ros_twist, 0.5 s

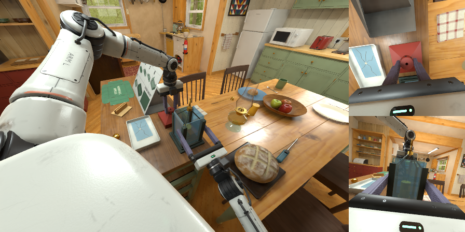R 439 259 110, 33 93 17, 94 -33 0, 112. L 495 451 78, 0 0 -100, 94 -33 0, 46. Base. Head 45 41. Camera 130 59 501, 53 53 -66, 70 -71 0

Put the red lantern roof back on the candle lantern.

right_twist: {linear: {x: 0.000, y: 0.000, z: 0.000}, angular: {x: 0.00, y: 0.00, z: 0.00}}
right_gripper: {position: 0.105}
left_twist: {linear: {x: 0.001, y: 0.001, z: 0.058}, angular: {x: 0.00, y: 0.00, z: 0.00}}
left_gripper: {position: 0.036}
cmd_vel: {linear: {x: 0.000, y: 0.000}, angular: {z: 0.000}}
head: {pan: 0.00, tilt: 0.00}
